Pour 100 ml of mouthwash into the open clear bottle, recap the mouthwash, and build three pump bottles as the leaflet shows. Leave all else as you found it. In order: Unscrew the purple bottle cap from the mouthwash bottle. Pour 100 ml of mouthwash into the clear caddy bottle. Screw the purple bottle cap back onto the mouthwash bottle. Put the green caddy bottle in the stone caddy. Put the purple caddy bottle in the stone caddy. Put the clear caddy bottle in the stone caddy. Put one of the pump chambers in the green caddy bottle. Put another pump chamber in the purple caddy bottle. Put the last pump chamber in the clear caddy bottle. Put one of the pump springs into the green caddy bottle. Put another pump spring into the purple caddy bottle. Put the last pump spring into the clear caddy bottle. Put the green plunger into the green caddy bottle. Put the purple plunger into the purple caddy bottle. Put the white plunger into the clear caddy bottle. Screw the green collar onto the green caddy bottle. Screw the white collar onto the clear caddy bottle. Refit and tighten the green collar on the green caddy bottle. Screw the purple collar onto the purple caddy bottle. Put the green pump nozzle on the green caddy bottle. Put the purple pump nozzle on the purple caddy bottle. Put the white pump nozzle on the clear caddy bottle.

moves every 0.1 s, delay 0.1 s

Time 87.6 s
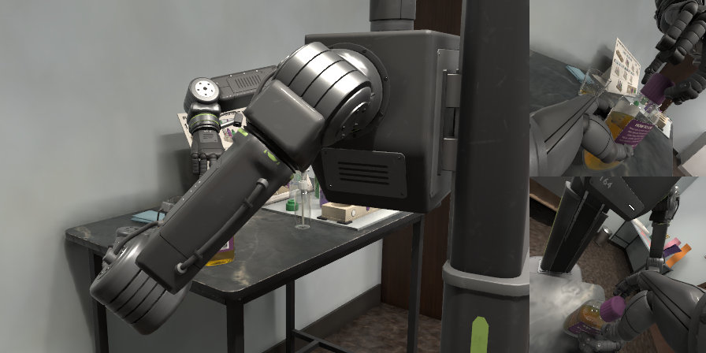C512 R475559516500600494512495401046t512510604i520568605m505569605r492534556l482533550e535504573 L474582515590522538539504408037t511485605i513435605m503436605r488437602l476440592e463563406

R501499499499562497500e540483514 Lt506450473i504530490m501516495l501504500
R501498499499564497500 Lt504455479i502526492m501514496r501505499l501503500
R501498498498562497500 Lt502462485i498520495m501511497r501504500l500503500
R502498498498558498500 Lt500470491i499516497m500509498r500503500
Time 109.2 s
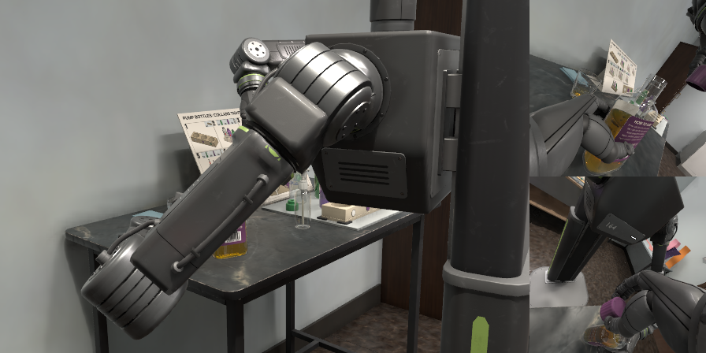C512 R500540519499600498519498402027t513520604i520559605m505561605r492536547l482535543e556496579 L485577509589524539539505408038t513486605i517435606m503436606r489437602l477441592e463562397

L530495481t496484497i502509499m501505499r500501500e504498481
R501500499 Lt498487498i501507499m501504499r500501500l499501500e502498491
Lt500487498i500506499m500503499l499500500
Lt503479496i500508499m500504499
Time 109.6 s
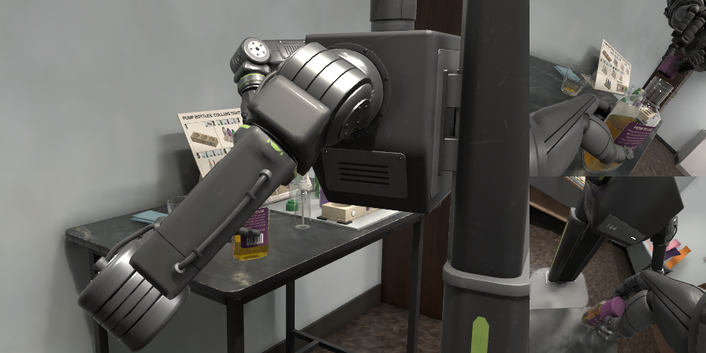C512 R500540519500600498519498402027t513520604i520559605m505561605r492536547l482535543e556496579 L492576505589524539539506408040t510488605i518436606m504436605r489436603l476439592e464561392

Lt505463488i500516496m500509498r500503499l500502499
Lt508449475i499526492m500514496r500506499
Lt510444467i499531488m501517494r501507498l500504500 B500498498
Ll500504500 B499491487
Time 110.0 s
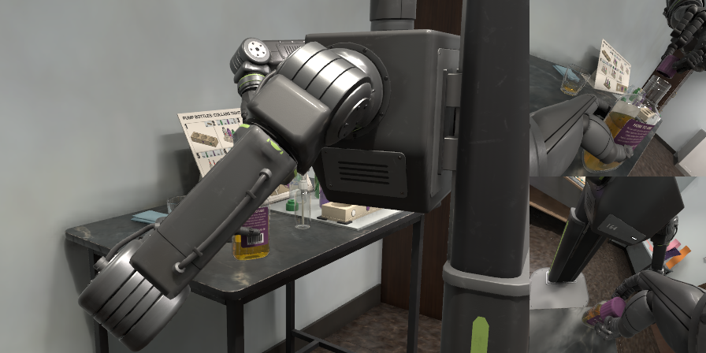C512 R500540519500600498519498402027t513520604i520559605m505561605r492536547l482535543e557495579 L492576505589523539539506408038t512486604i517435606m503436605r489437602l476439592e465561393

Lt508447469r501507499l500504500 B497480471
Lt506450473i500530490m500516495r500506499 B495469455
Lt504456479i500525492m500514496r500504500 B494460442
Lt502462486i501521495m500511497 B492454434
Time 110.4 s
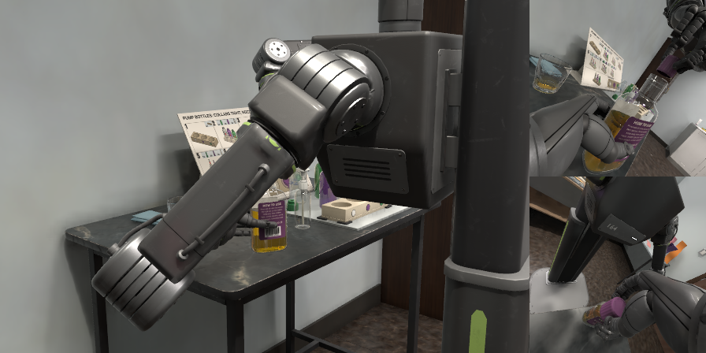C512 R516540535500600498507498400027t513520604i520559605m505561605r492536547l482535543e580496588 L507576522593523528527506404038t513485605i516435605m503436605r489437602l476440592e466561414

Lt501470491i502517497m501509498r500503500l500502500 B492453431
Lt499479495i502512498m501506499r500502500l500501500 B492455434
L500499497501500500500t499483496i501510498m501505499 B493460441
Lt499485497i500508499m500504499r500501500 B494468453
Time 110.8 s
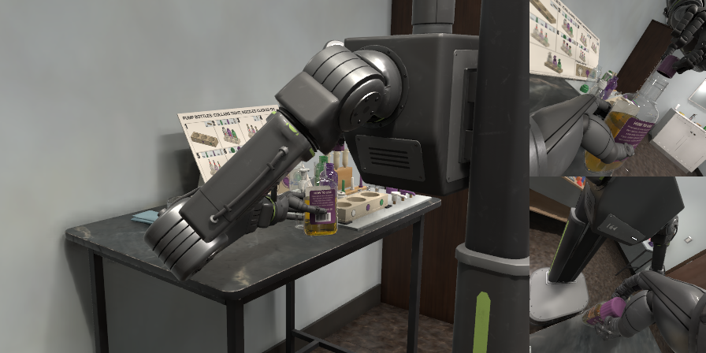C512 R547540556499600498487498401027t513520604i520559605m505561605r492536547l482535543e619495595 L535576545597524509508506401039t512487605i518435606m504436606r489437603l476440592e474561447

Lt500477495i500511498m500506499r500502499 B497478469
Lt503462487i499519496m500510498r501504499l500502500 B499490486
L497499498t507448473i499529491m501515495r501507499l500504500
Lt508445467i499532488m501517494r501507499
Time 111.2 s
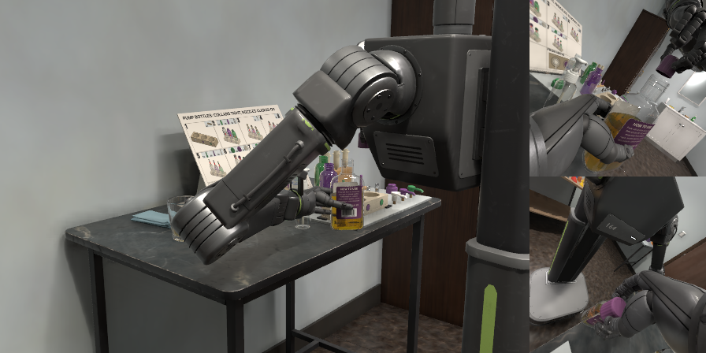C512 R557540561499600498482498402027t513520604i520559605m505561605r492536547l482535543e631495596 L544576551597523504502507400038t512486604i517435605m503436606r489437602l476440592e478561456

Rt502511498m500494498 Lm501518494l501504499
Lt507447469i499532489r500508498
Lt506450473i498529491m500516495r500507499
Lt504456480i498524493m500513496r500506499l500503500
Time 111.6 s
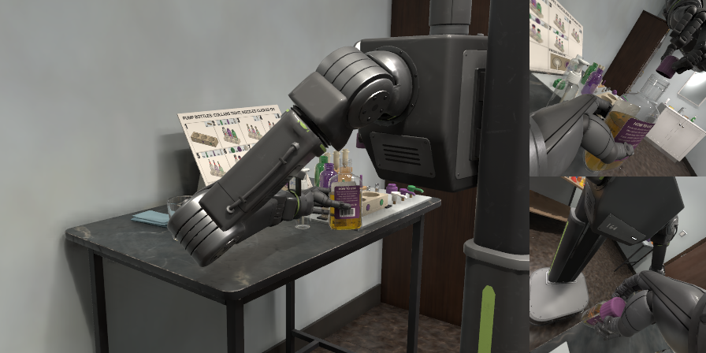C512 R557540561499600498482498402027t514520604i520559605m505560605r492536547l482535543e631495596 L544576551597523504502507400038t513486605i518435606m504436606r489437602l476440591e477561456

Lt502463486i499520495m500511497r500504499
Lt500471491i500516497m500508498r500503499l500502500
Lt499479495i501511498m500506498r500502500
Lt498485497i501508499m500504499r500501500l501501500
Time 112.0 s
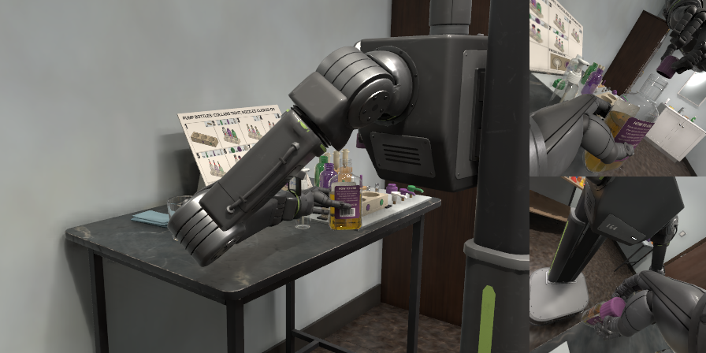C512 R556540561499600498482498402027t514520604i520559605m505560605r492536547l482535543e631495596 L544576551597523504502507400039t512487605i518435606m503436606r489437602l476440592e477561456

Lt499486498i500507499
Lt500479496i500510499m500505499
Lt503464489i499517497m500509498r501503499
R499500504499502501500 L500492499t507450475i499527492m501514496r501506499l500503500
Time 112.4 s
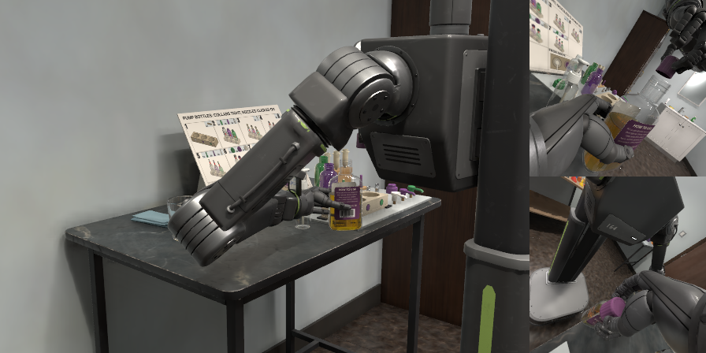C512 R556540561499600498482498402027t514520604i520559605m505560605r492536547l482535543e631495596 L544576551597523504502507400039t511487605i518435606m503436605r489436603l476439592e477561456

R495501514498506503500 L500478499t509445467i499532488m501517494r501507498
R491503525496511505500t500511498 L500463499
R487504536494515507500 L500450499t507447469l501504500
R484506542492518508500 L501443499t506450473i502530490m500516495r500506499
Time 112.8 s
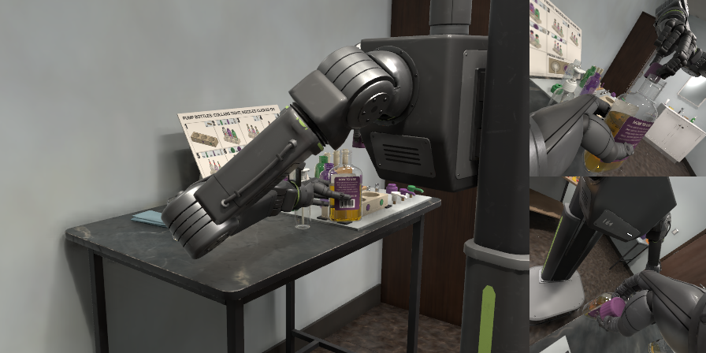C512 R553541567494600494473493404027t514520604i520559605m505560605r492536547l482535543e633498596 L544567551597524504503507400037t513485605i515435606m503436605r489437602l476440592e473556457

R483506546492520509500e507511499 L501440499t504455478i502527492m501514496r500504500e474461513
R482506548492521509500 L499442502500499501500t502462485i502522495m501511497r500503500e475457516
R482506548492521509500 L494447508501497504500t500469490i500517496m501509498l501502499e476452518
R482507548492521509500 L489456517501495508500t499478495i501512498m500506499r500502500
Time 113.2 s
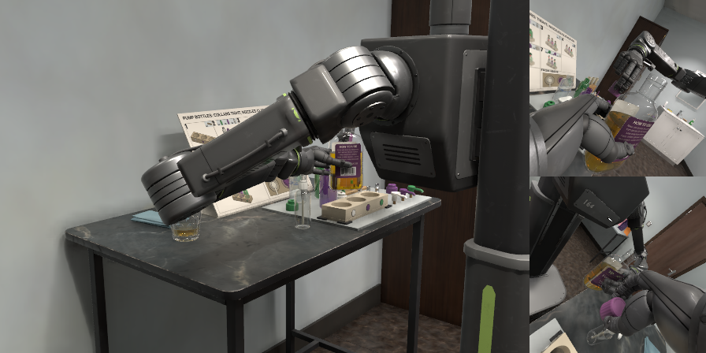C512 R547543582483598487454480414027t514520604i520559605m505560605r492536547l482535543e635502596 L543549552597525505504507400038t513486605i518435606m504436605r489437602l476440592e464543461

R483507548492521509500 L483468526501492513500t498484497i500509499m500504500r500501500l500501500
R483507548492521510500 L479477533501490516500t498487498i500507499
R482506547492521510500 L476482536502489518500t499484497i500508499l500501500
R482506547492521510500 L475484537502488519500t502473493i500513497m500507498r501502500
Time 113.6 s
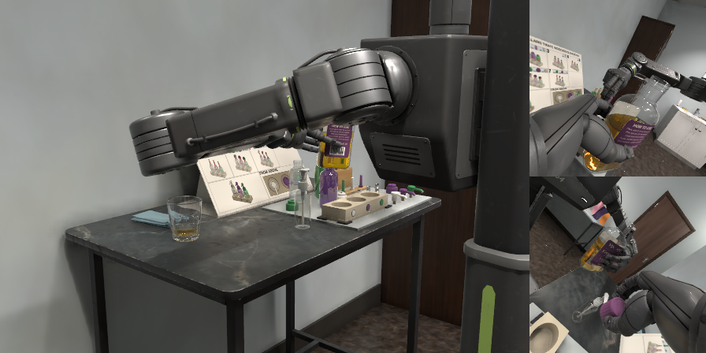C512 R541545598470594482438467429027t514520604i520559605m505560605r492536547l482535543e634506596 L537540561591540514512509401040t511488605i518435606m503436606r489436603l476439592e459526469

R481506547493521509500e490521502 L475485537502488519500t505458484i499521495m500511497r501504499l501502500
R482507547493521509500e488526502 L475486538502487519500t509446469i499530489m501516494r501507498l501503500
R482507546492521509500e486531501 L475487539502487519500t509445467i499531489m501517494r500508498l501504500
R482506546492522510500t499511497e484532501 L475490539502487519500
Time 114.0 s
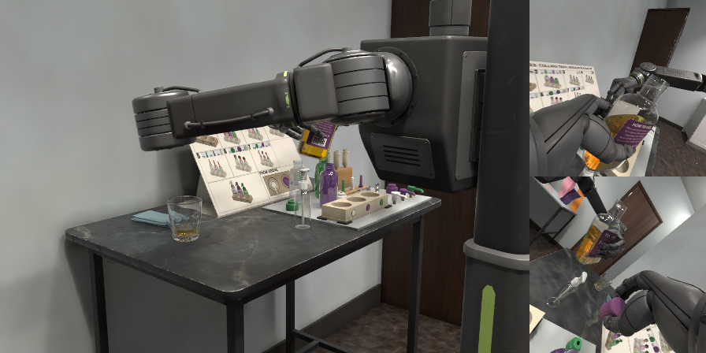C512 R534547613457589482428455448027t514520604i520559605m505560605r492536547l482535543e631514597 L528537574578558526522514403038t512486605i520436606m504436606r490437602l477439592e460520476

R482507546492522510500e482532500 L476496538502488519500t507448471i497529490m500516495r500506499
R482507546492522510500e480530499 L476503538502488519500t506453477i496525492m499513496l500503500
R482507545492521509500e476530498 L476511538502488519500t504459484i497521495m499511497r500504499
R482506542492520509500e474528497 L476519538502487519500t502467489i500518496m500509497
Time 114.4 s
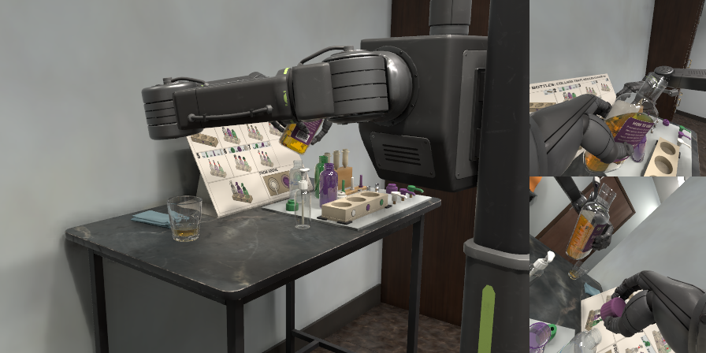C512 R527549628445582485423443470027t512520604i520559605m505560605r492536547l482535543e625523596 L520538587560571536530521407038t513486605i518435606m503436606r489437602l476440592e462517485

R485506536493517508500e474525497 L476526538502487520500t500476494i500513498m501507499r500502500
R489504527495513506500e479519497 L476530538501487520500t499484497i500509499m501505499r500501500l500501500
R493502515 L476533538501488520500t499487498i500507499m501504499
L476534538501488519500t499486498i500508499
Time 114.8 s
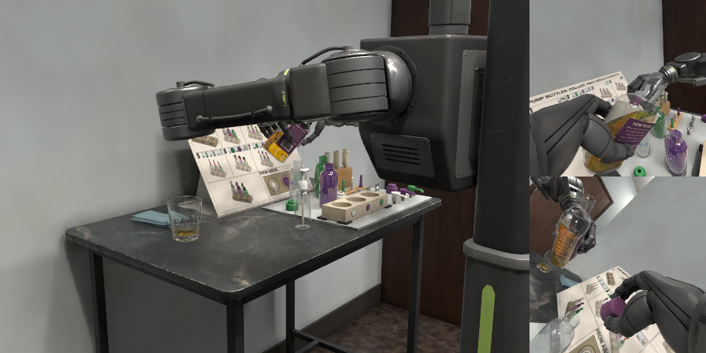C512 R523551639437577489424436486027t512520604i520559605m505560605r492536547l482535543e618529595 L511547600538582544537530412040t512487605i518435606m504436606r489437603l476440592e467520494

R498499500500502501500 L477535537502488519500t501476495i500512498m500506499
L477534537502488519500t503461486i499520495m500510497r501503499l501502499e527517529
R500499498 L478534536502488519500t507447471i499529490m500515495r501506499l501503499e530516531
Rt502511497 L481533531501489516500t508445466i499532488m500517494r501507499e529515526
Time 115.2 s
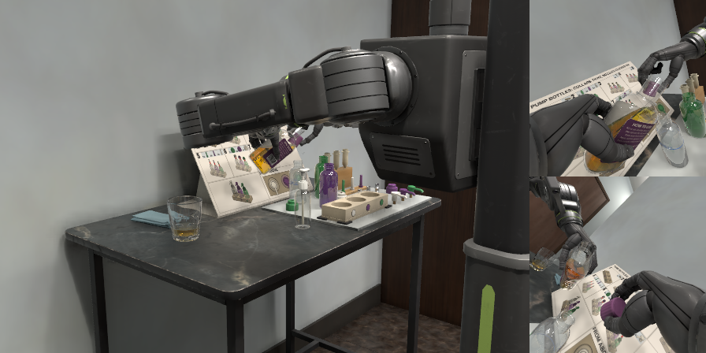C512 R523551639436577490425436487027t512520604i520559605m505560605r492536547l482535543e618530595 L502558613515586548541539418038t513486605i517435606m504436606r490437602l476440591e475525503

L487532521501492512500t507446467e525517520
L493526511t506449471i499531490m500516495e518515513
L497517503t504453476i499527491m501514495r500506499
Lt503459483i499523494m501512497r500505499
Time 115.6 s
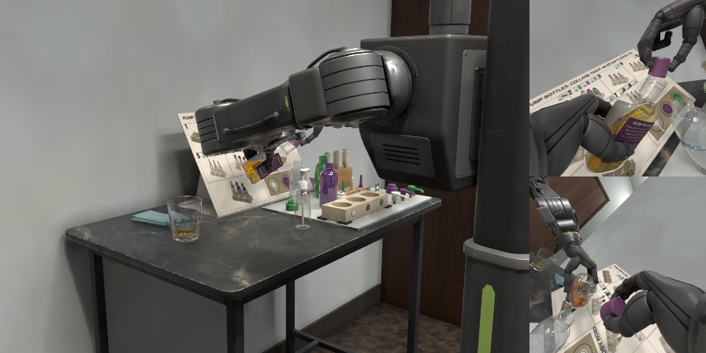C512 R523551639436576490425436488027t514520604i520559605m505560605r492536547l482535543e618530595 L498566619503587549542544421037t514485605i517435606m503436606r490437603l476440591e481530508

Lt500467489i500519496m501510498r500503499l501502500
Lt499475493i500514497m500507498r500502500l501501500
Lt498483497i500509499m500505499r500501500
Lt498486497i500508499m500504499r501500500l501500500
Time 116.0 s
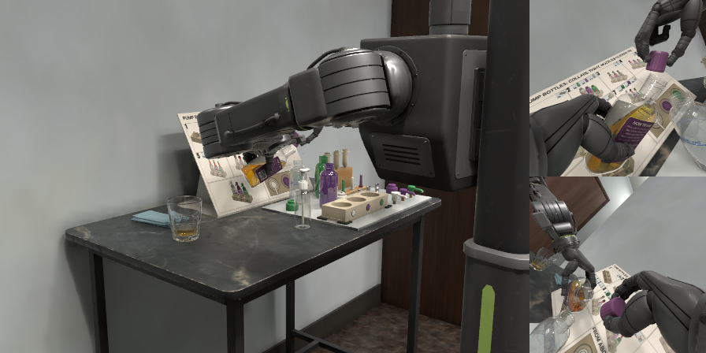C512 R523551639436576490425436487027t514520604i520559605m505560605r492536547l482535543e618530595 L498567619502587549542544421039t513487605i518435606m504436606r489437603l477440591e481530508

L500499498t498486498i500507499r500501500
R500498498 Lt500478495i500510498m500505498
R499498497 L500499498t502464488i500518496m500509497r500503499l500501500
Lt506449475i499527492m500514496r501506499l500502500
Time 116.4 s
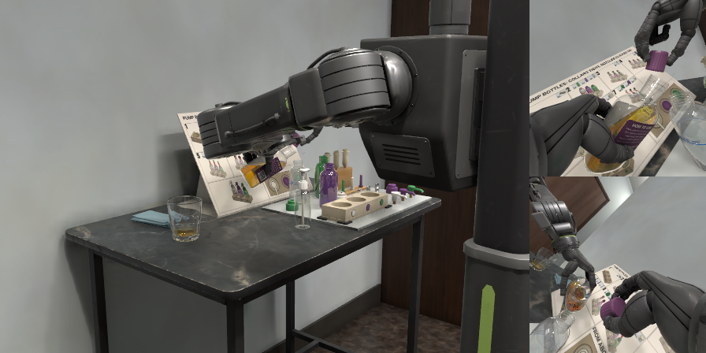C512 R522551639436576490425436488027t514520604i520559605m505560605r492536547l482535543e618530595 L498568619502587549542544421039t512487605i518436606m504436605r489437603l477439592e481530508

Lt508445467i499531489m500517495r501507498
Li499532488l500503500
Lt507447469i500532489
Lt506451474i499529491m501515495r500506499
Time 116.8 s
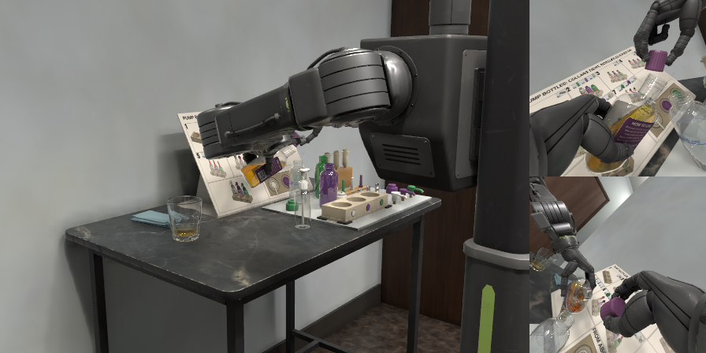C512 R522551639436576490425436488027t514520604i520559605m505560605r492536547l482535543e618530595 L498568619502587549542544421037t513486605i517435606m503436606r490437602l476440592e481530508

Rt500511498 L500498498500499501500t504456480i500525493m501513496r500504500
L501498498499498504500t501464487i503521495m502511497r500503500
L502498499497497508500t498472492i501516497m501508498r500502500
L502497499496497510500t497480495i501511498m501506498l500501500
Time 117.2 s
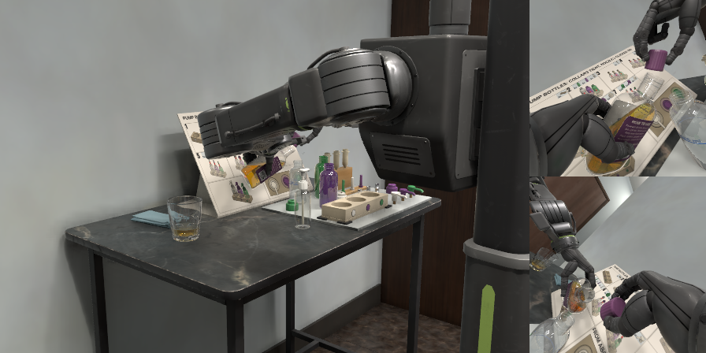C512 R522551639436576490425436487027t513520604i520559605m505560605r492536547l482535543e618530595 L498568619498588548542544421038t514486605i517435606m503436606r489437603l477441592e482530509

L501495499496498512500t497487498i501507499m501503499r500501500
L500494498496499512500t498489498
L499494498496500513500t499480496i500509499m500504499l500501500
R500498498 L499494498496500512500t503466490i499517496m500509497r500505499l500502500
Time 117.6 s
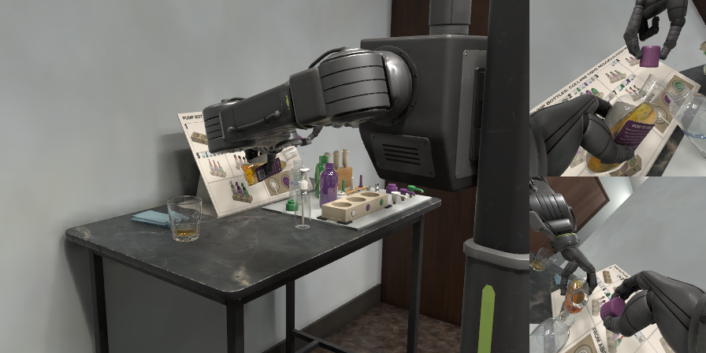C512 R522551639436576490425436488027t513520604i520559605m505560605r492536547l482535543e618530595 L498567619486589544538546419040t512488605i518436606m504436606r489437603l477440592e484528511

L500494498496500512500t506451477i499527491m500515495r501508498l501503500
L500495498497500509500t508444468i499532488m500518494r501509498l501504500
hold
hold
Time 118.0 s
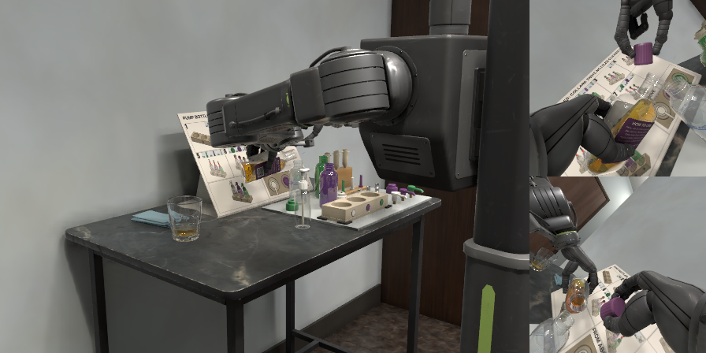C512 R522550639436576490425436488027t513520604i520559605m505560605r492536547l482535543e618530595 L498566619477588540533546418037t514486605i518436605m503437605r490439602l477442592e485526513

Lt506447471i499531489
Lt504452478i499527491m500515495r500506498
Lt502459485i499523494m500513497r500505499
Lt500467490i499519496m500510498r500504499
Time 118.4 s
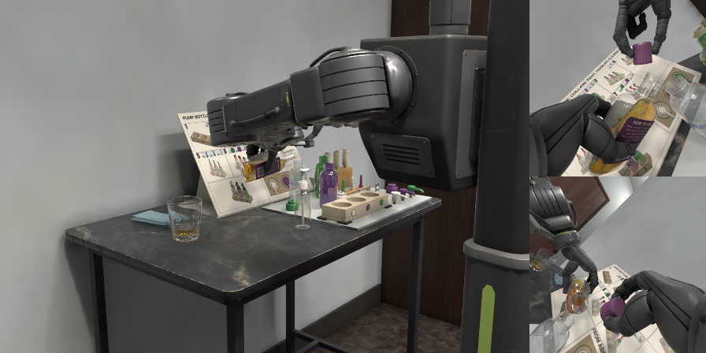C512 R522550639436576490425436487027t513520604i520559605m505560605r492536547l482535543e618530595 L498566619476588540532546417038t515487605i518436605m503438605r489439602l477443592e485526513

Lt499475495i499514498m501508499r500502500
Lt498481497i500511499m501506499l500501500
Lt498483498i500510499r500501500
Lt498484498i500508499m500505499
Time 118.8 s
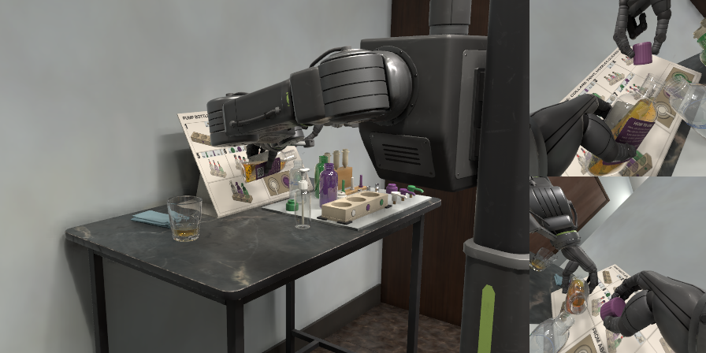C512 R522550639436576490425436487027t513520604i520559605m505560605r492536547l482535543e618530595 L498566619476588540532546417039t514489605i517437606m504438606r489439602l477443592e485526513

hold
Lt500478496i500511498m500506498r500502499
Lt501472494i500514497m500508498r500503499
Lt501470493i500515497l500502500
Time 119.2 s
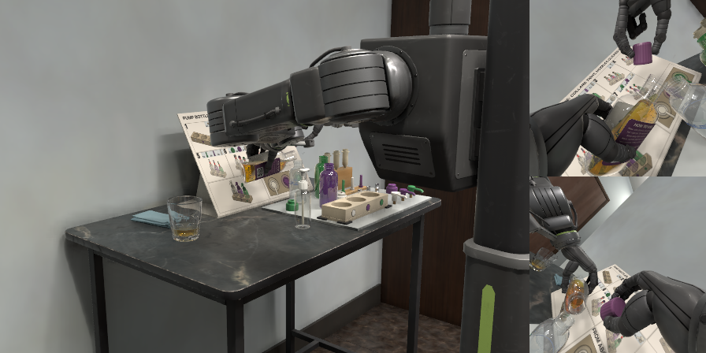C512 R522550639436576490425436487027t513520604i520559605m505560605r492536547l482535543e618530595 L498566619476588540532546417039t514489605i517437606m503438606r489440602l477443592e485526513

Lt502462488i500519495m500511497r501503499
Lt502460487i500520494r501504499
Lt501463489i499519495m501510497r500503499l500503499
Lt501466491i499517496m501509497
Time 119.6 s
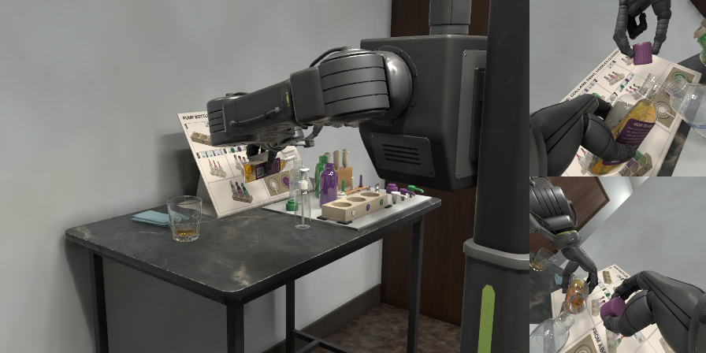C512 R522550639436576490425436487027t513520604i520559605m505560605r492536547l482535543e618530595 L498566619476588540532546417038t514489605i518437606m503439606r490440602l477444592e485526513

Lt501468491i499516496
Lt500474494i500513497m500507498r500501500l500501500
Lt499478496i500511498m500506499
Lt499480497i501509499m500505499
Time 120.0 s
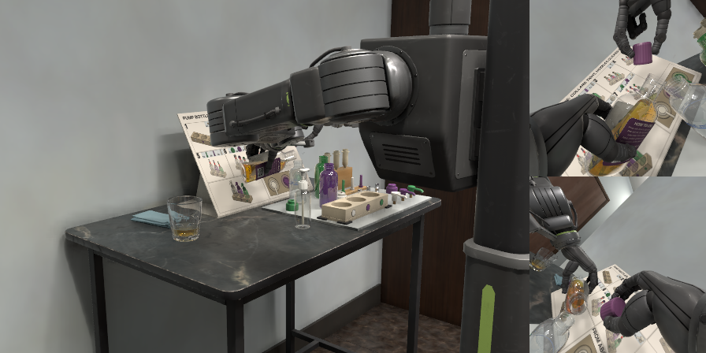C512 R522550639436576490425436487027t513520604i520559605m505560605r492536547l482535543e618530595 L498566619476588540532546417039t515489605i517437606m503439606r489440602l476444592e485526513

Lt499478496i500510498
hold
Li500511498m500506498
Lt499475495i500512498m500507498
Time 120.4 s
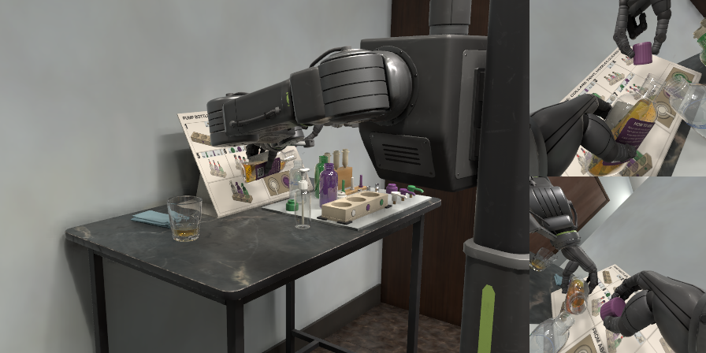C512 R522550639436576490425436487027t513520604i520559605m505560605r492536547l482535543e618530595 L498566619476588540532546417039t515489605i517437606m503438606r489440602l476444592e485526513

Lt500470493i500515497m501508498r501503500
L500496498500499501500t500468491i500516496m501509497
L500494498498499504500t500468492
L501492499498499506500t500469492r500503499l501502500
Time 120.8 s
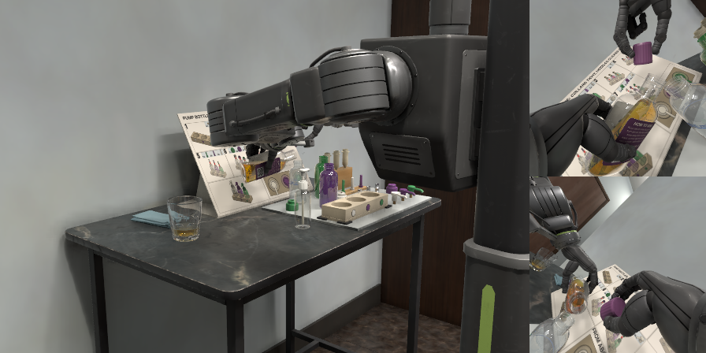C512 R522550639436576490425436487027t513520604i520559605m505560605r492536547l482535543e618530595 L498565619475588540532546417038t515489605i518437606m503439606r490440602l476444592e485525513

L501491499497499507500e505490506
Rt499512497i500496499m500495499 L501492499498499507500t500468491e505490506
L501493498498499506500t500468492
hold
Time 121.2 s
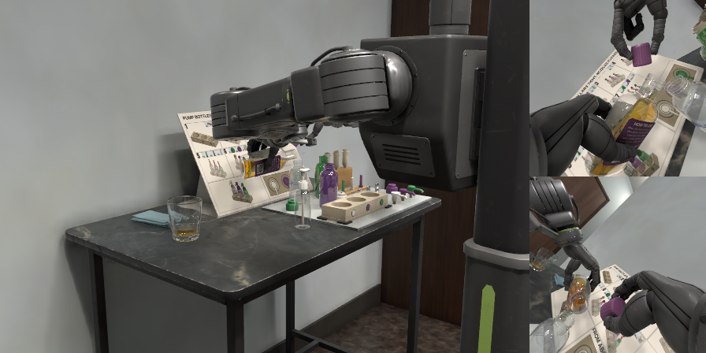C512 R522550639436576490425436487027t512521604i520559605m505561605r492536547l482535543e618530595 L498563619468587537530546416038t515489605i518437606m503439606r489440602l477444592e486523515

L500496498499500503500
hold
Rt502511497 Lt500469493m500508498
Lt500470493i500515497
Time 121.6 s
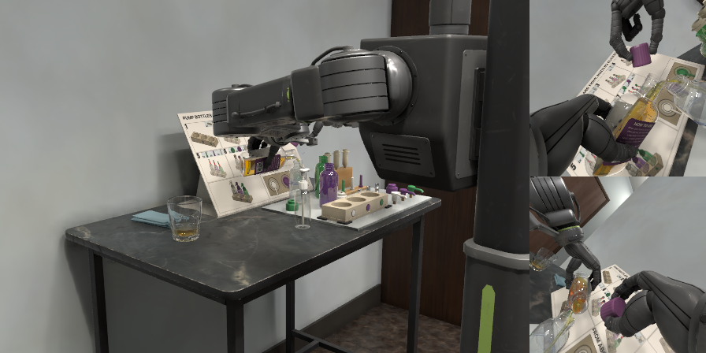C512 R522550639436576490425436487027t512521604i520559605m505561605r492536547l482535543e618530595 L497562619466587536529546416038t515489605i518437606m503439606r489440602l477444592e487522515

Li500514497
Lt500471493
hold
L501498499500500501500t500472494m500507498
